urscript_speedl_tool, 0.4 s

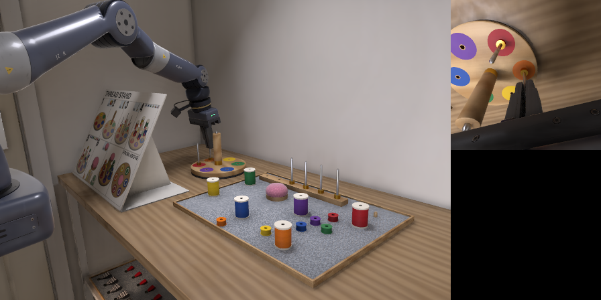R -64 259 1102, 15 98 12, -61 0 79, 4. Base. Camera 333, -1 25 97, 100 5 0

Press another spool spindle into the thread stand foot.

speedl(in_tool([0.000, 0.000, 0.001, 0.00, 0.00, 0.01]), a=5)
rq_move(204)
set_base([0.000, 0.000, 0.000])
